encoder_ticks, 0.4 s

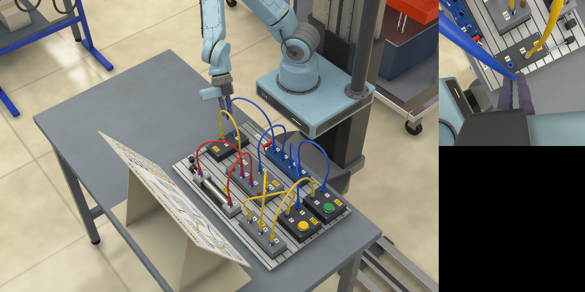R joints -119 -43 -97 131 -41 28 -42, 454 91 125, 20 54 -82, 96 -29 5, 8. Torso joints 455. Base. Camera 1201 1160 1398, -37 -56 -74, -80 60 -5
698,1556,940,3538,1583,2362,1570,8,455,0,0,2048

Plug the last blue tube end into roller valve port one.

629,1522,863,3566,1590,2238,1637,0,455,0,0,2048
